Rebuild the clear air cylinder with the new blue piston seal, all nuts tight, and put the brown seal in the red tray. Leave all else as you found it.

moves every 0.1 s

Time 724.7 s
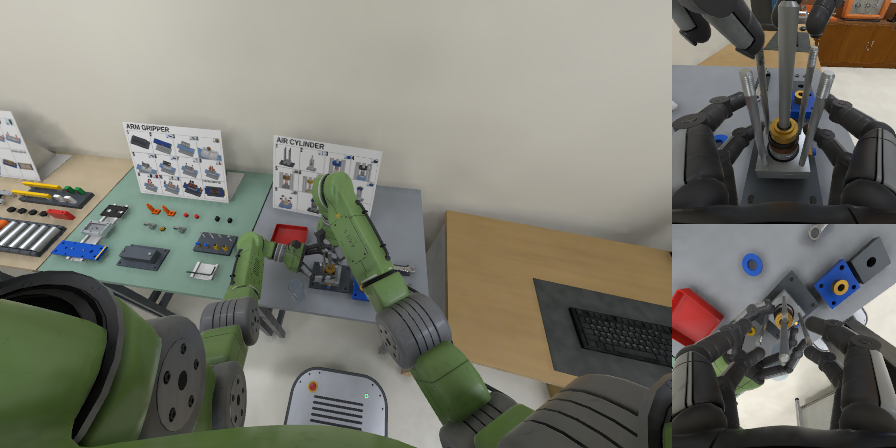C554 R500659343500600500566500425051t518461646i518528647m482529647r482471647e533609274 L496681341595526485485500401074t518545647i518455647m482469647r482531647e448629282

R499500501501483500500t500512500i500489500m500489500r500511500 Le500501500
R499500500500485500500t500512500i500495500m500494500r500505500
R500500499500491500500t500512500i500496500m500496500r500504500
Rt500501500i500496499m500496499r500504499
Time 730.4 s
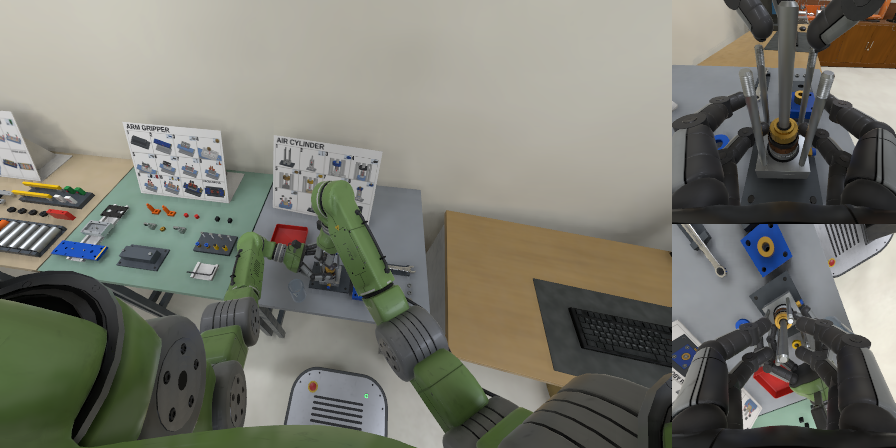C554 R500660337500600499438500422024t518480647i518520646m482520647r482479647e534616271 L496681341595526485485500401074t518545647i518455647m482474647r482526647e448629282

Lm500494500r500506500
Lm500498500r500502500
hold
hold
Lr500499500
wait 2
Rt500505500i500496500m500495500r500505500
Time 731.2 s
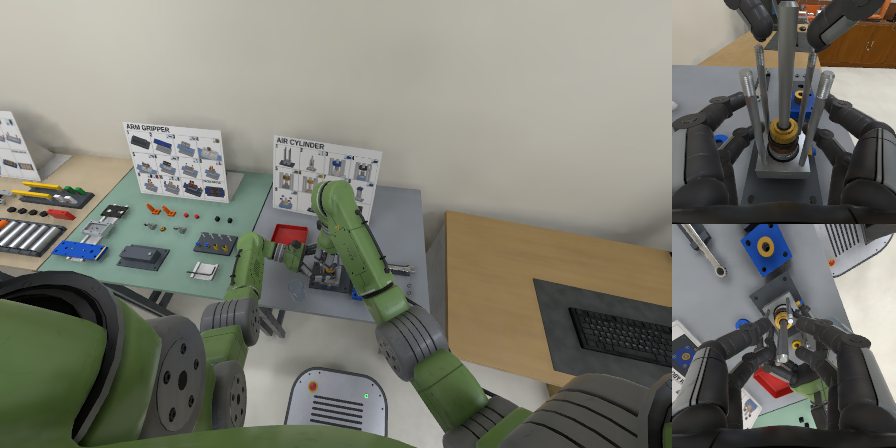C554 R500660337500600499438500422024t518480647i518520646m482520647r482480647e534616271 L496681341595526485485500401074t518545647i518455647m482470647r482530647e448629282

hold
Rt500505500i500496500m500495500r500506500
Rt500505500i500496500m500495500r500506500
Ri500496500m500495500
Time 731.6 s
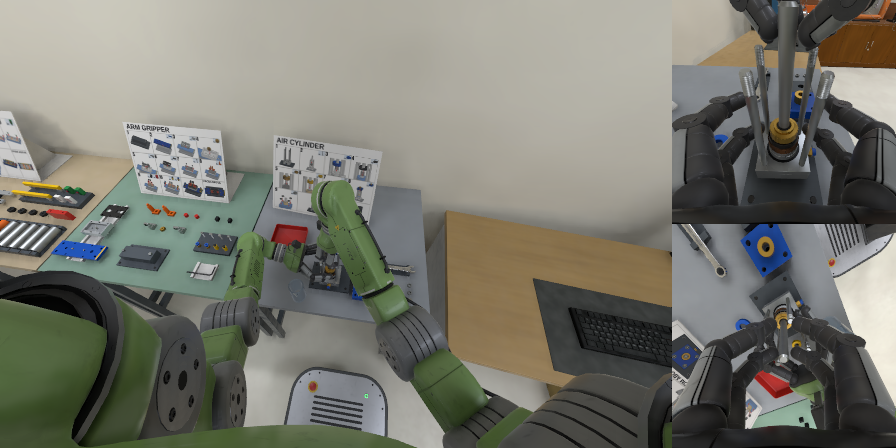C554 R500660338500600499438500422012t518487647i518515646m482514647r482486647e534616271 L496681341595526485485500401074t518545647i518455647m482470647r482530647e448629282

Ri500496500
Rt500503498i500494498m500493497r500507497
Rt500501500i500498500m500499499r500502499
Rt500500501m500499500
Rt500499501
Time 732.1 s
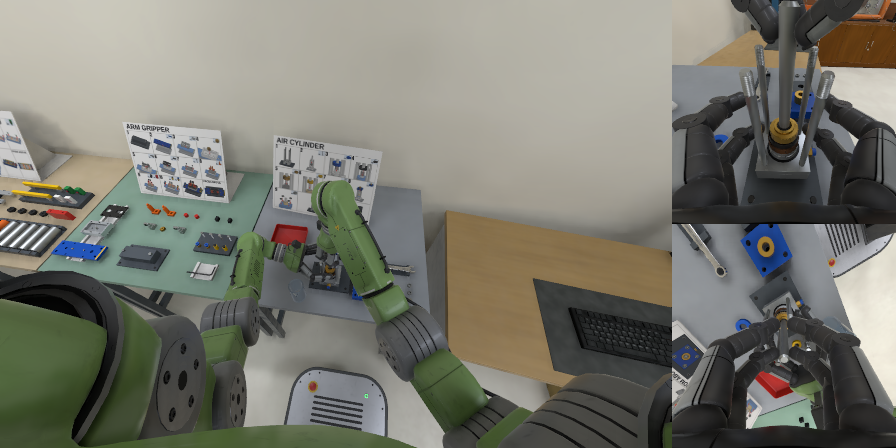C554 R500660337500600499438500422007t518489647i518512646m482513647r482487647e534616271 L496681341595526485485500401074t518545647i518455647m482470647r482530647e448629282

Rr500502499
hold
R502500499500495500500m500498499r500503499
R502500501500486500500
R503499502500477500500m500497499r500504499e501493501
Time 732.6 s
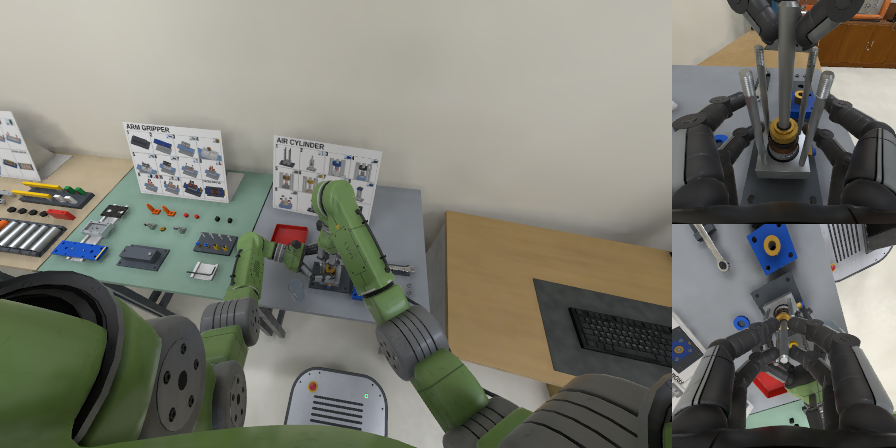C554 R501660338500600499449500414007t518489647i518512646m482512647r482487647e534616271 L496681341595526485485500401074t518545647i518455647m482470647r482530647e448629282

R503499503501472501500e501491501 Le500498503
R502499503501470501500e501494501
R502500503500470500500r500504499e500495503 L501500498e500502500
R502499502500477500500r500504499e500495503 Le500502499
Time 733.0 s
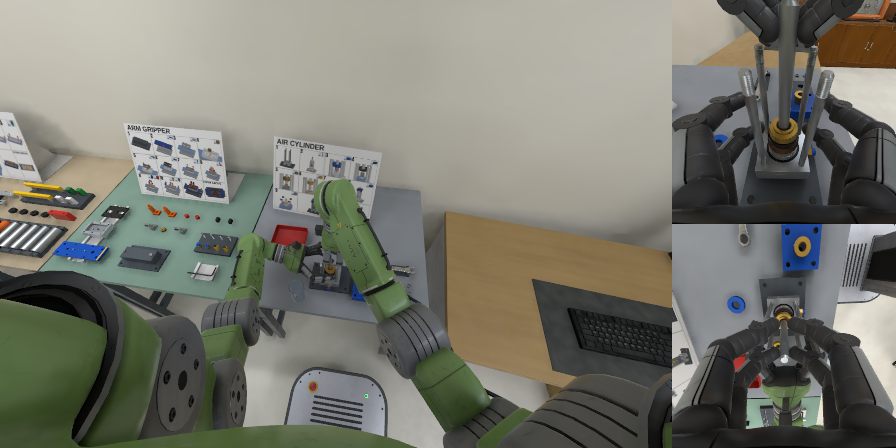C554 R501661340500600499488500401007t518489647i518512646m482513647r482487647e534614272 L496682341595526485485500401074t518545647i518455647m482470647r482530647e448630282

R501499501500488500500
Rm500496499r500505499
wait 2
Rt500494500i500506500m500502498r500498498
Rt500491500i500508500m500506498r500494498
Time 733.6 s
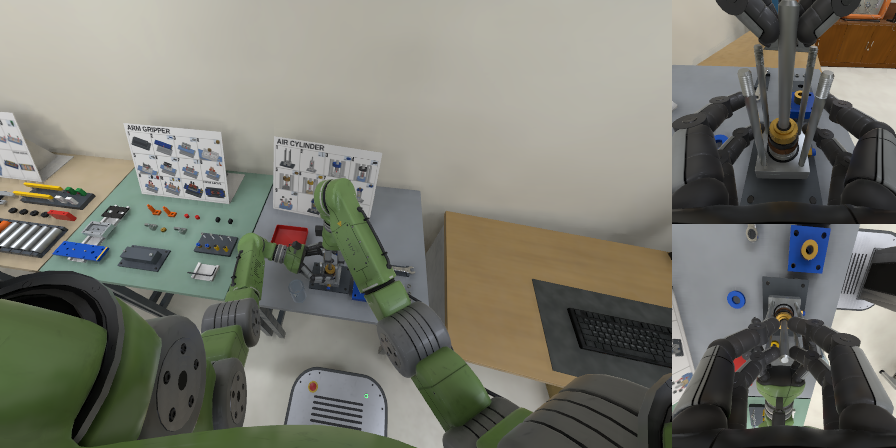C554 R501661340500600499494500400009t518488647i518512646m482513647r482488647e534613272 L496682341595526485485500401074t518545647i518455647m482470647r482530647e448630282

Rm500507498r500493498
Rm500506500r500493500
Ri500502500m500503501r500496501
hold
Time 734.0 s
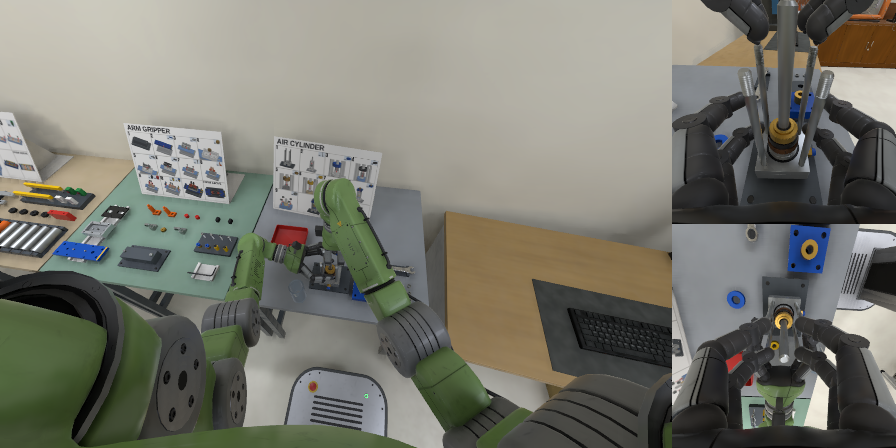C554 R501661340500600499494499400024t518480647i518520646m482520646r482480646e534613272 L496682341595526485485500401074t518545647i518455647m482470647r482530647e448630282

hold
hold
L501499499500503503500
L502499499501506505500
L503498500502508507500
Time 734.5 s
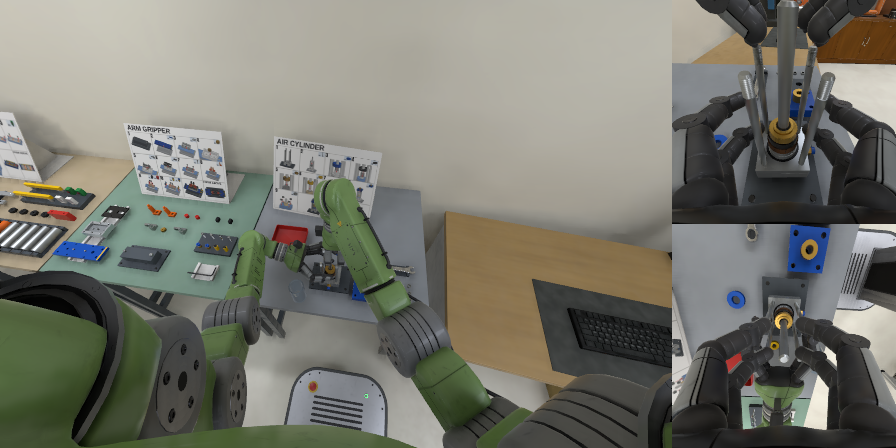C554 R501661340500600499494500400024t518480647i518520646m482520646r482480646e534613272 L497682341594529482481500402074t518545647i518455647m482470647r482530647e449630283

L503499500502509508500
L502498500502509507500
L502498499502508506500
L502499499501507505500
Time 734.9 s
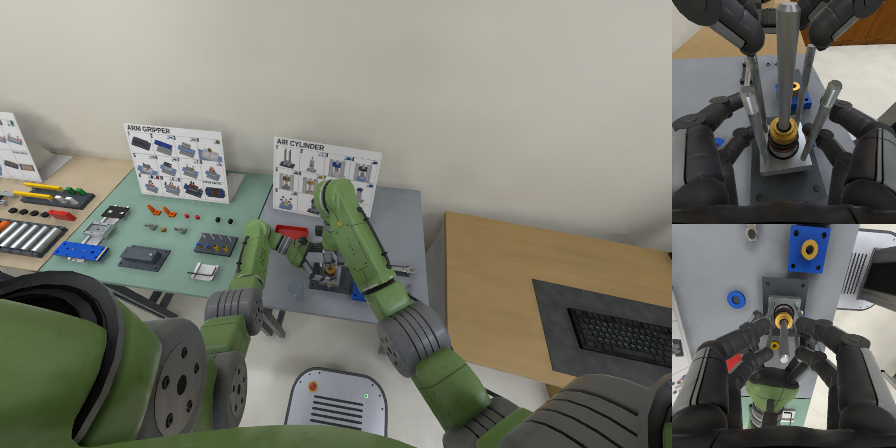C554 R501661340500600499494499400024t518480647i518520646m482520646r482480646e534613272 L497682340588539472469500405074t518545647i518455647m482470647r482530647e450627287

L502498499501505504500
L501499499501503503500
hold
hold
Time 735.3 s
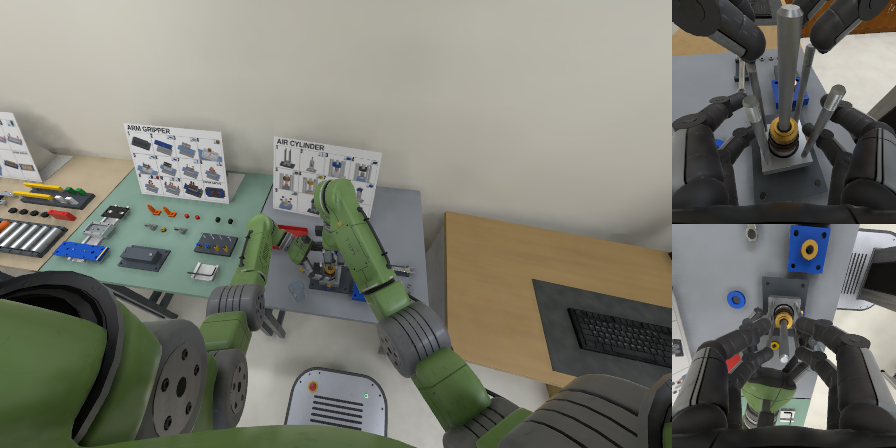C554 R501661340500600499494500400024t518480647i518520646m482520646r482480646e534613272 L497682341584543468465499407074t518545647i518455647m482470647r482530647e451626289

hold
Lm500512500r500487500
hold
Lm500513500r500487499
Lm500510499r500485498
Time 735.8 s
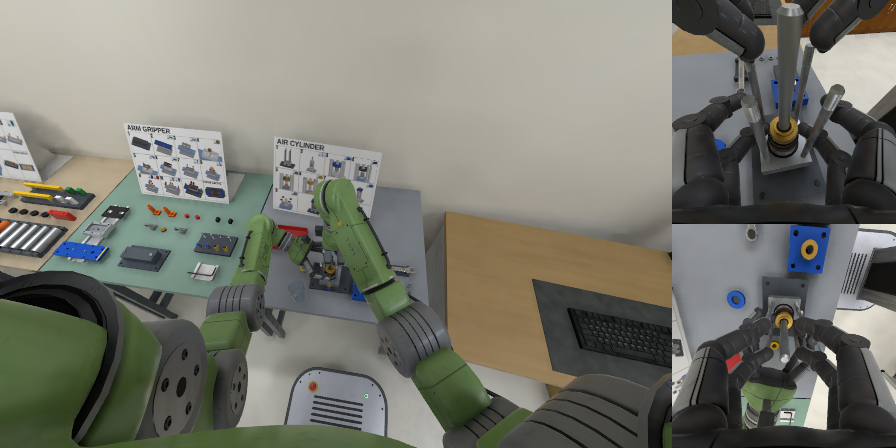C554 R501661340500600499494500400024t518480647i518520646m482520646r482480646e534613272 L497682340584543468465499406074t518545647i518455647m482478647r482524648e451626289

Lm500514498r500485497
Lm500515497r500485497
R501500499
hold
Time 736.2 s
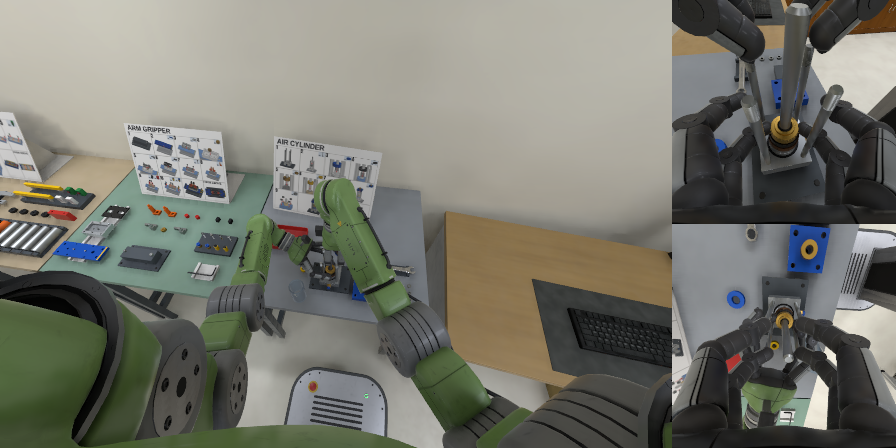C554 R501661340500600499494500400024t518480647i518520646m482520646r482480646e534614272 L497682341585543468465500406074t518545647i518455647m482480649r482523649e451626289

Lm500513497r500484496
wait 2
L501500498500492500500
L501500498500485500500
L501499497500481500500
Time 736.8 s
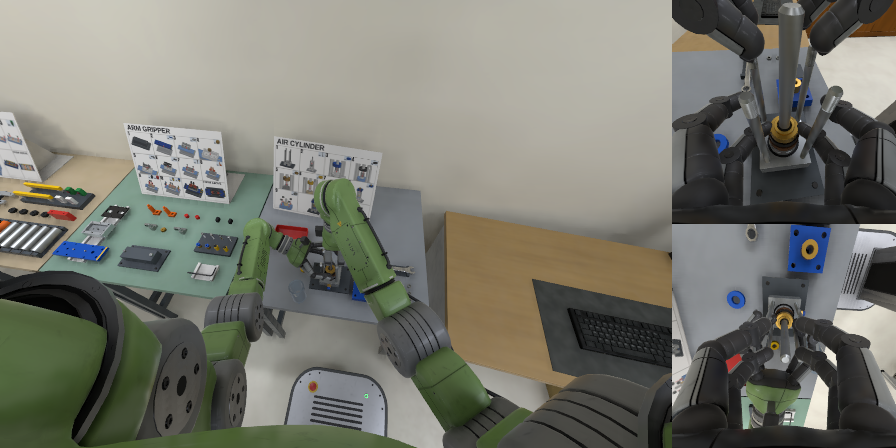C554 R501661340500600499494499400024t518480647i518520646m482520646r482480646e534614272 L497682341587543477475499403075t518545647i518455647m482482649r482521648e450628282

L502499496500481500500
L502500496500481499500
L502500497500482499500r500489497
L501501497500488500500r500489497
